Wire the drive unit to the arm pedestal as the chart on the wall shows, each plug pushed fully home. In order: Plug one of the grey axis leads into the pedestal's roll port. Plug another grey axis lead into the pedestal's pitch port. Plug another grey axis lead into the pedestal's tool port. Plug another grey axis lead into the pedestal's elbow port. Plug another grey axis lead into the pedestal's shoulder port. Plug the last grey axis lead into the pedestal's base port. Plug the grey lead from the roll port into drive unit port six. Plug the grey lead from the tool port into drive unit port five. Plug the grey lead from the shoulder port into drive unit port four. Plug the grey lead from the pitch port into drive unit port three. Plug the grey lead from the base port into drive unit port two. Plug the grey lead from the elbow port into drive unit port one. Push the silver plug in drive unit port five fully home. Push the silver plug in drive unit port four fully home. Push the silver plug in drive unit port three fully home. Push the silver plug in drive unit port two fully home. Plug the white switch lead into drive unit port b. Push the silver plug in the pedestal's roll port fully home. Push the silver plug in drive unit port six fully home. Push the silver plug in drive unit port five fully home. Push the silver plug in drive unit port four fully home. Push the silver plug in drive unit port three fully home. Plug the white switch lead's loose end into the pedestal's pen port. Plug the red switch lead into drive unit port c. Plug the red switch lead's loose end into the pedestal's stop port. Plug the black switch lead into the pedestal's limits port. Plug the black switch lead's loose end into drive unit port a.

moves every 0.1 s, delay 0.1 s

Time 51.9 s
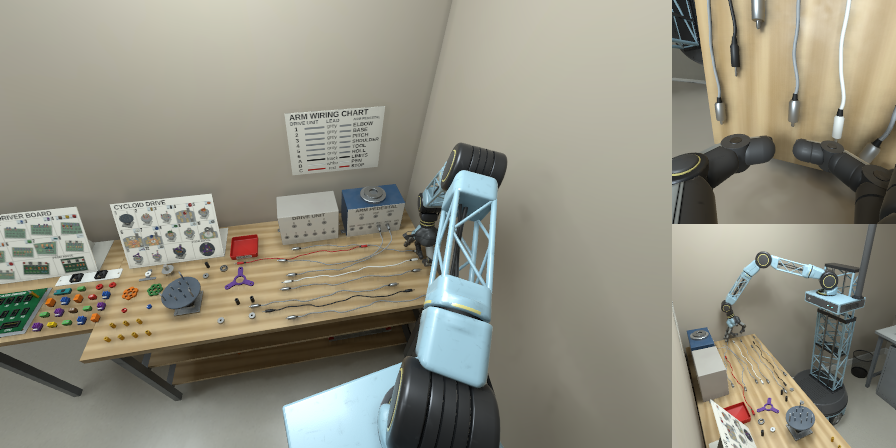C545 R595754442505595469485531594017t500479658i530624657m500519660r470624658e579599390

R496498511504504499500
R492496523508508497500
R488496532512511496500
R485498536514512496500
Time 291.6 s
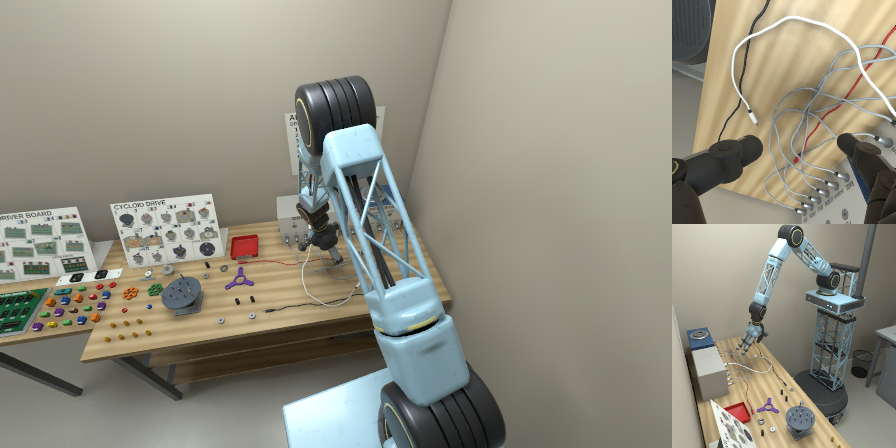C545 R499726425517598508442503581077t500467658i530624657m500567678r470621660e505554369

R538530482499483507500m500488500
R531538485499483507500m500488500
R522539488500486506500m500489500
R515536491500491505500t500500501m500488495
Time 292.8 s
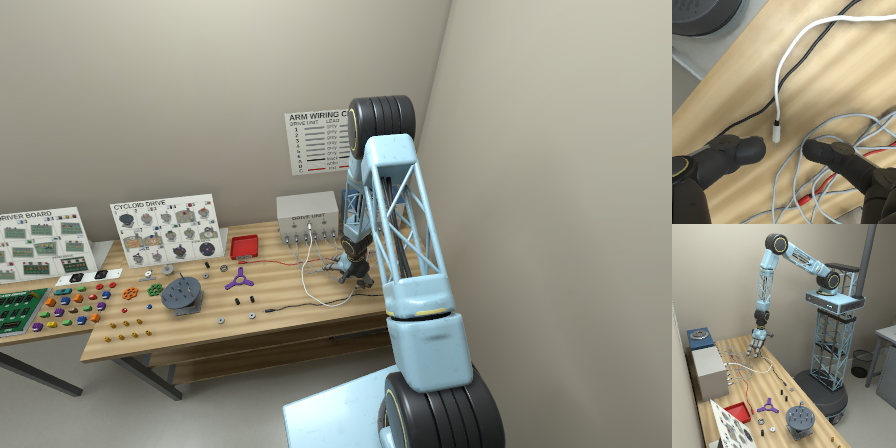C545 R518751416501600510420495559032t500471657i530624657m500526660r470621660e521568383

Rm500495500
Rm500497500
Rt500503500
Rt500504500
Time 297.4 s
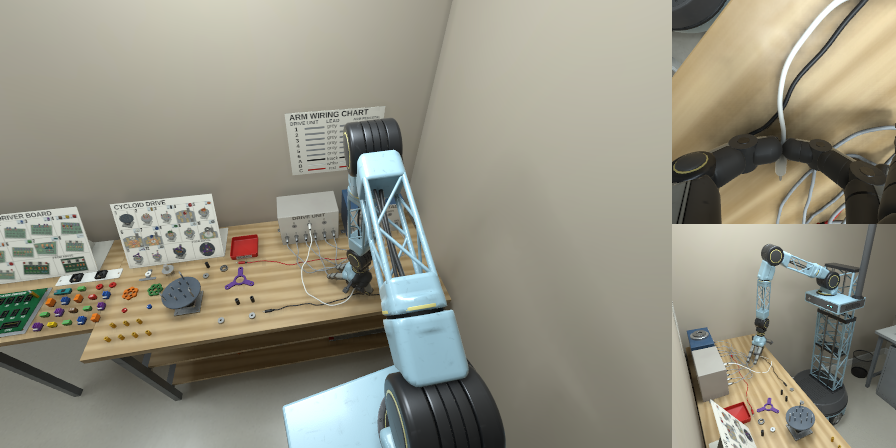C545 R521766417497599513420490559000t500486658i530618663m500508660r470614666e519583390

R500489500
R500495500
hold
Rt500504498i500499501m500493497r500506495
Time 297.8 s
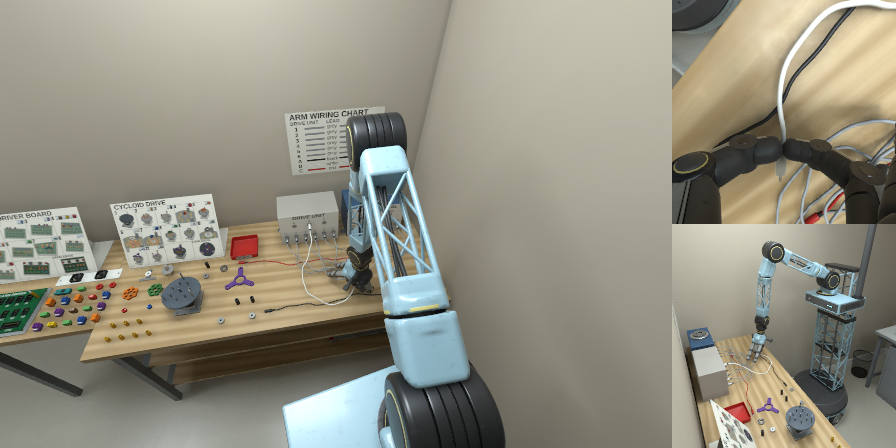C545 R521763417497599513420490559000t500486658i530618663m500508660r470614666e520579388

Rt500505497i500498501m500493496
Ri500508493
Rr500506495
Rr500506495
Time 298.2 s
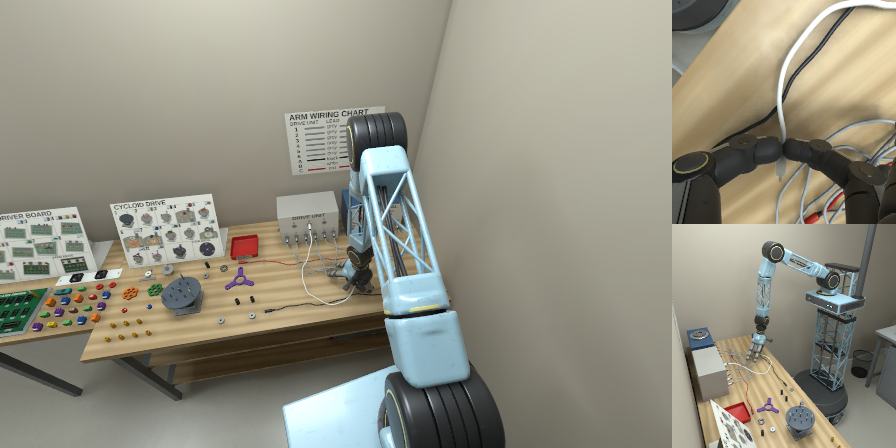C545 R521763417497599513420490559000t500486658i530621661m500508660r470615665e521579388

Rr500506495
Rr500506495
Rr500506495
hold
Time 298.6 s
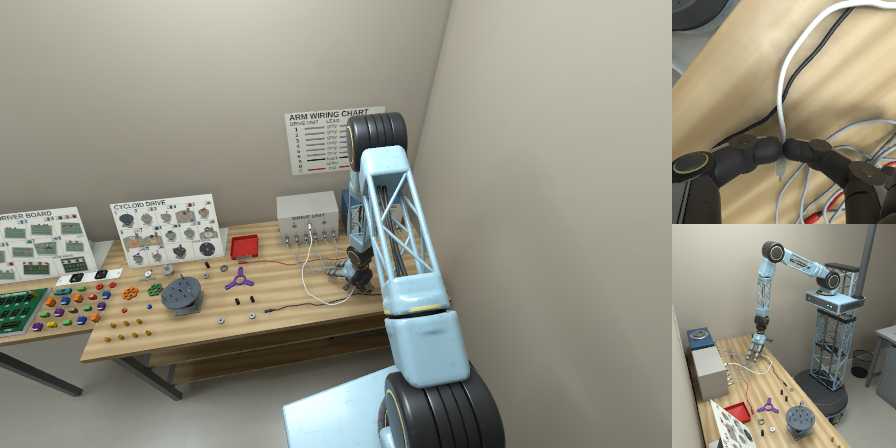C545 R521763417497599513420490559000t500486658i530626656m500508660r470620661e521579388

hold
hold
hold
R501486502500497500500
R502471505500493500500
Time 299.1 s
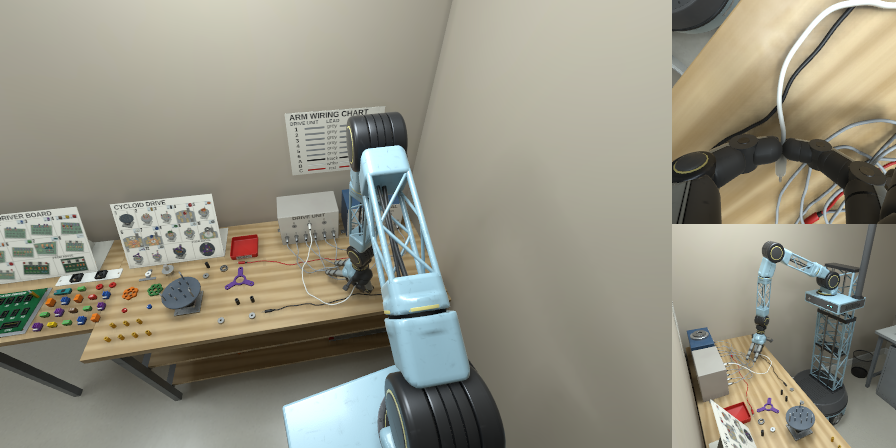C545 R521763417497599513420490559000t500486658i530626656m500508660r470623659e521579388

R504458509500487499500
R506454513500483498500
R508456523500481498500
R512462531499481499500e560481488
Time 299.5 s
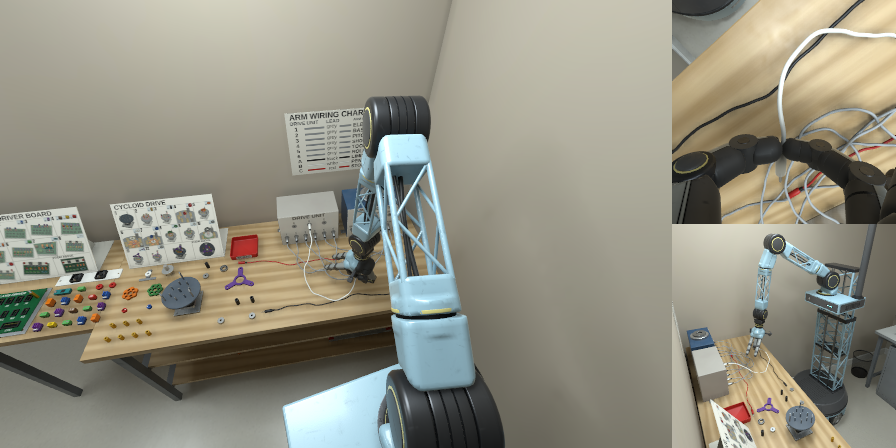C545 R522746421497599513410491542000t500486658i530626656m500508660r470623658e536563381

R516473541499481499500e561497495
R517484547499481499500e559511501
R518493551500481499500e556522506
R518499551500481499500e549530508
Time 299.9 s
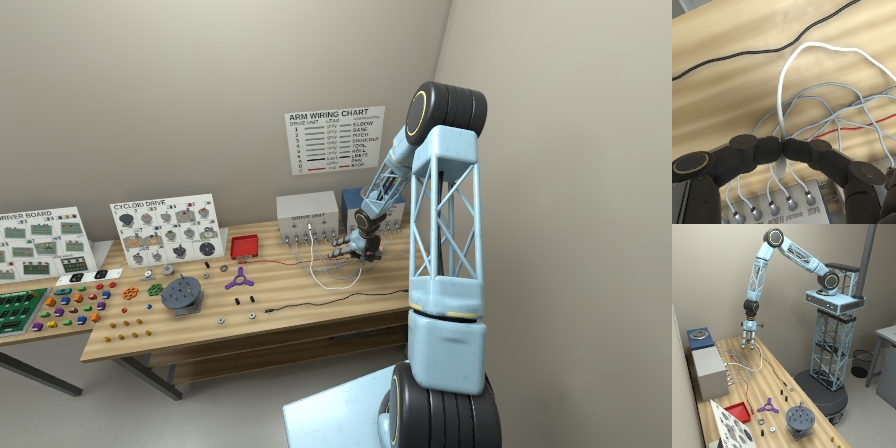C545 R527736436496599512402494520000t500486658i530626656m500508660r470623658e553563380

R516502552500481499500
R512504551500481499500
R506508551501485499500
R501511549501490499500
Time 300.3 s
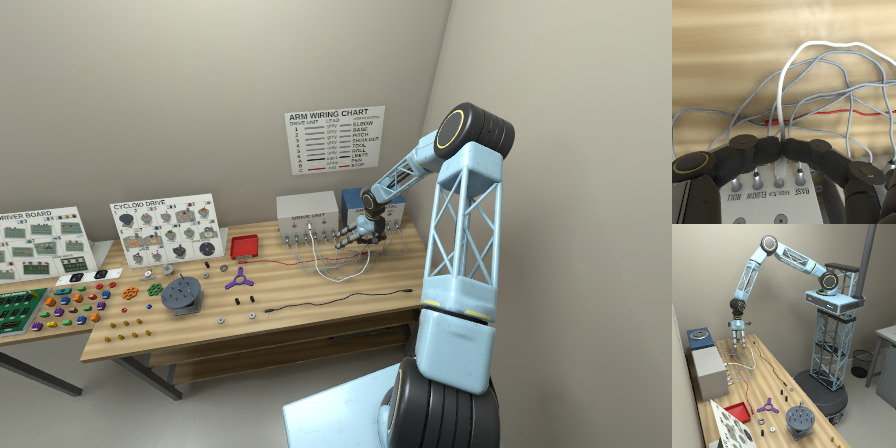C546 R534737459495599509401496490000t500486658i530626656m500508660r470623658e572581386

R496511543
R494509536501498500500
R495505527
R496502520
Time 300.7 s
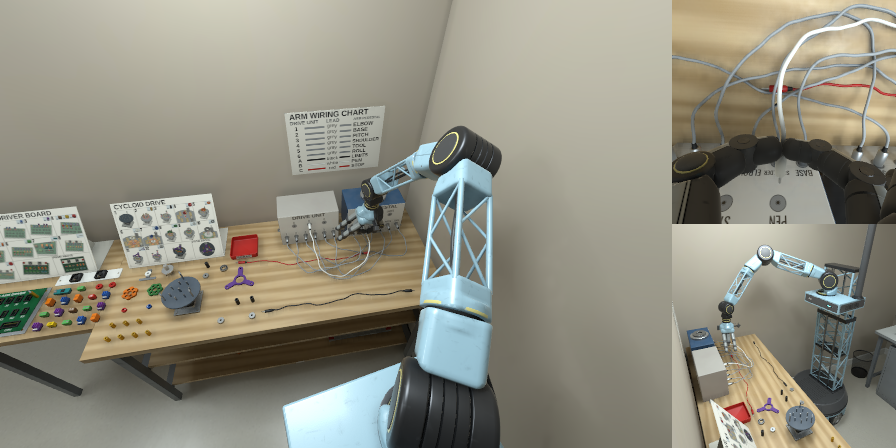C546 R533741474495599509401496483000t500486658i530626656m500508660r470623658e571592390

R496499511
R498500503
hold
hold
